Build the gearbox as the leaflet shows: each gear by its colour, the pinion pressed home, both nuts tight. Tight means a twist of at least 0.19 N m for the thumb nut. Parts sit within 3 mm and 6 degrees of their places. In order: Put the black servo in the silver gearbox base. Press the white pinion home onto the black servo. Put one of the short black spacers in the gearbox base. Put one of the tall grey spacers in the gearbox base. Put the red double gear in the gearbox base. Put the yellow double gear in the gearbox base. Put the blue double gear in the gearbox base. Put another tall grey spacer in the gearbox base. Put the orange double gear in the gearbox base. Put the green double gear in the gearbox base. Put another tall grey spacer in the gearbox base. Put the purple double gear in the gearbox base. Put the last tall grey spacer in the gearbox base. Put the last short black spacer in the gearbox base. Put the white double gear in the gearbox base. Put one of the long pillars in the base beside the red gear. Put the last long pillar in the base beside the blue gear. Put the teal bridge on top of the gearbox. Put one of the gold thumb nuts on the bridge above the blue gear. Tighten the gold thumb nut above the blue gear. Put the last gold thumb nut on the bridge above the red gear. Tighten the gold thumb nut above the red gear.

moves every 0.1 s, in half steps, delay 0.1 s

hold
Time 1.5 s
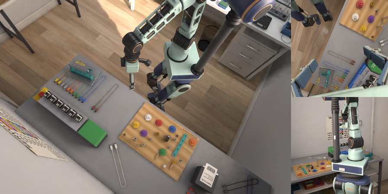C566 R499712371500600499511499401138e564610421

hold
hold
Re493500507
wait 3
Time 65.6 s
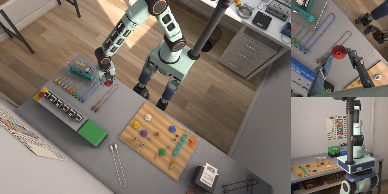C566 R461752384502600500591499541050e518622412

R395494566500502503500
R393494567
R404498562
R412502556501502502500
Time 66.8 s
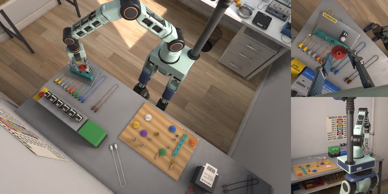C566 R419753411501600500592499539050e494640422

R500500500
R500508500e497504492
R500514500
R497514500
R498510501
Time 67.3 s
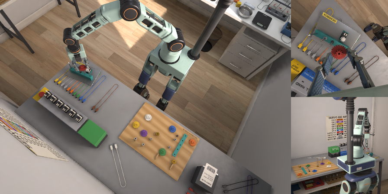C566 R419755411501600500592499539050e494641421

R500510500
R502510499
R500506500
hold
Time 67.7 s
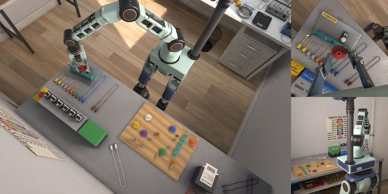C566 R418757411501600500592499539050e493642421

hold
R500514500
R500530500
R499550498
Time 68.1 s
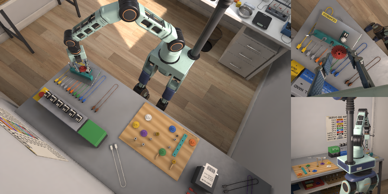C566 R419758411501600500592499539050e492642421

R500560500
R500556500
R499542498
R500528500
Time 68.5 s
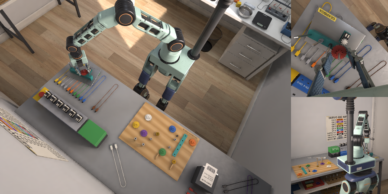C566 R418770411501600500592499539050e488648420

R500520500
hold
R500502500
hold
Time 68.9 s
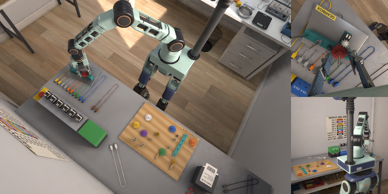C566 R418775411500600500592499539050e487650420

hold
R500500500500500500514
R500500500500500500506
hold
hold
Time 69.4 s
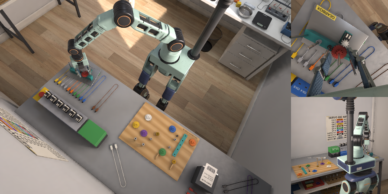C566 R418775411501600500592499539056e487650420

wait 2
R500484500
R500464500
R500432500
R502406499
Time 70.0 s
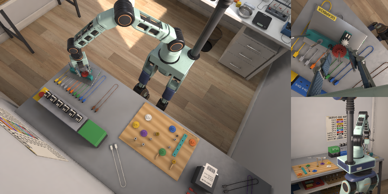C566 R418771411500600500592500539056e488648420

R505390494499502498500
R517396483499504498500
R546436454500510500500
R578480426502518499506
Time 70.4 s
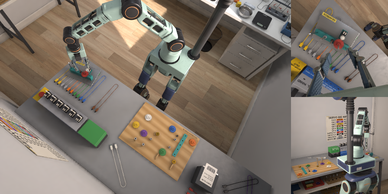C566 R420749409500600500593500537056e496637421

R591508414500520497500
R592516416499520498500
R592518416500522500500
R589520415502520499500
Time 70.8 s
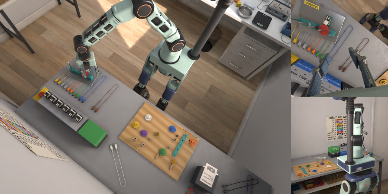C566 R439748392500600499597500523062e508628413

R591522414500520497500
R593522418499520498500
R593524418499520498500
R592524416499520498500e539496452
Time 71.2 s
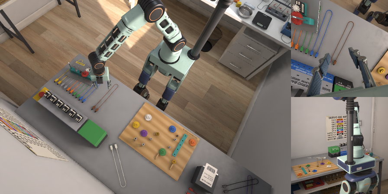C566 R459753373500600500600500508062e517625404

R589526415499520498500
R589526415500520500500
R591528417500520500500
R589530415499520498500
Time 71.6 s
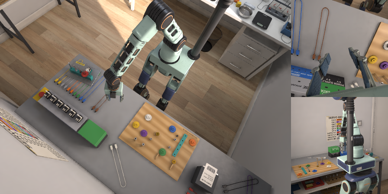C566 R479758354500600500600500492062e526625393

R591534417499520498500
R586536418499518498500
R579536425500518500500
R571540434498516501500
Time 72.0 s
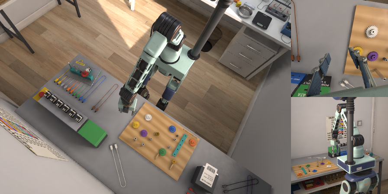C566 R499766336501600500597499477062e533629381

R556542447497512500500
R536540464499508498500
R520532480
R509522491
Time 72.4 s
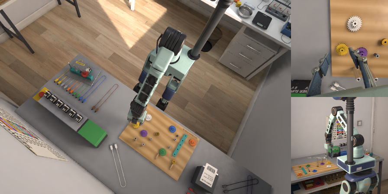C566 R511775324500600500595500467062e539636370

hold
hold
R500500500
hold
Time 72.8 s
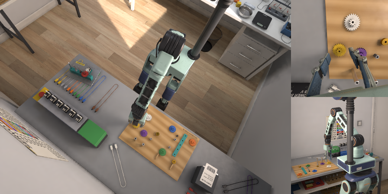C566 R512777323501600500594499467062e538638369

R500504500
R501514502
R501526502
R500530500
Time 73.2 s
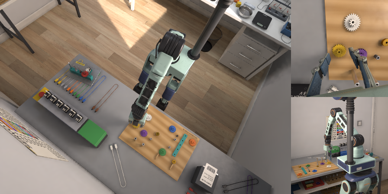C566 R512780323501600500595499467062e538638368

R500526500
R500516500
R500506500
R498502501
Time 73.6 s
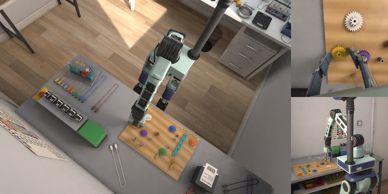C566 R512784323501600500595499467062e537642366

R498502501500502500481
hold
hold
hold
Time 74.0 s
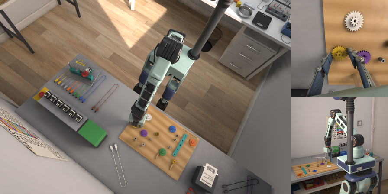C566 R512785323501600500594499467050e537642366

hold
hold
R500454500
R502414499500500500504
R501432502
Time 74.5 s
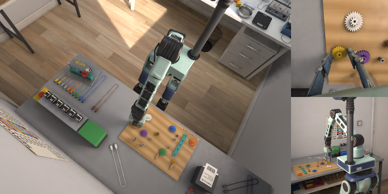C566 R512781323501600500594499467050e538640367

R500478500
hold
hold
hold
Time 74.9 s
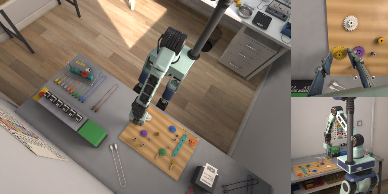C566 R512773323501600500594499467050e540635371

R501500502
hold
hold
hold
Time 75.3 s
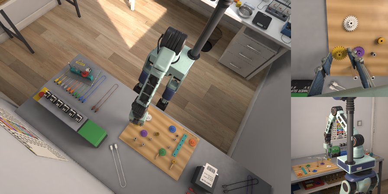C566 R512773323501600500594499467050e540635371

R495488504
R484474512500504500500
R462464533500512500500
R440462553500518500500
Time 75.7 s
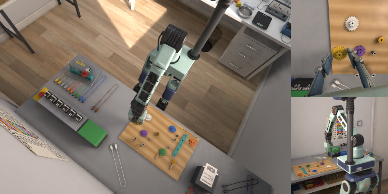C566 R510769325500600500593499464050e540633373

R422464569500522500500
R414470575500526500500
R410474580502528499500
R408476581502526499500
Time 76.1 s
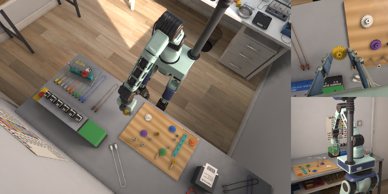C566 R492761341500600499585499448050e534627383

R410480580500526500500e474494529
R410482580501528502500e473498524
R409484579501528502500e466502525
R409486579501528502500e462506523
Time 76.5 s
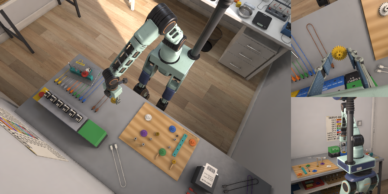C566 R472757358501600499573499431050e527626390

R408486581500528500500e461510521
R408486581500526500500e459514522
R410488580501526502500
R409490583501528502500
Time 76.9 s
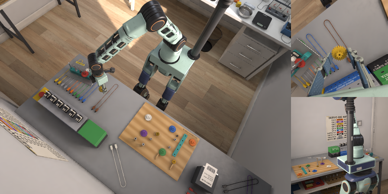C566 R452754376501600499557499418050e518628395

R410490580501528502500
R410490580501528502500
R409492583501528502500
R411494582500526503500
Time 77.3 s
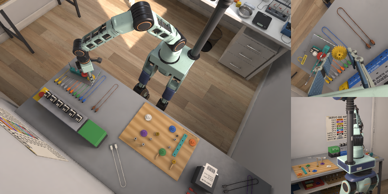C566 R432752394501600500538499408050e507634400

R416496575498524501500
R426500568500522500500
R443506554501518502500
R457510539500514503500
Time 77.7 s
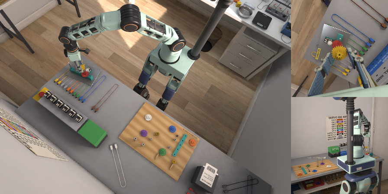C566 R415751410501600499521499402050e495643407

R472512526500508503500
R485512513501504502500
R494506502
hold
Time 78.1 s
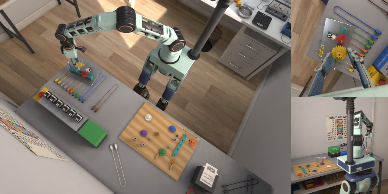C566 R409754415500600499515499401050e490649410

R500500500
hold
R500502500
R500506500
R500512500
